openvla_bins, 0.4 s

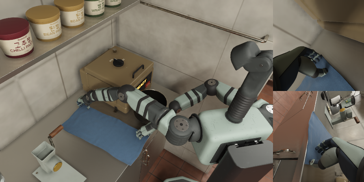R 42 265 1249, -21 53 82, -90 23 -37, 32, tips 13 17 104, 18 62 105, 3 62 105, -10 62 102. L -335 99 1396, -7 69 72, 80 47 -38, 32, tips 13 -17 104, 18 -62 105, 4 -62 106, -11 -63 102. Camera 1086, 5 -71 -71

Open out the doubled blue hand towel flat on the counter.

128 133 133 128 128 128 102 128 128 128 128 128 128 128 128 128 128 128 128 128 128 128 128 128 128 103 128 128 128 128 128 128 128 128 128 128 128 128
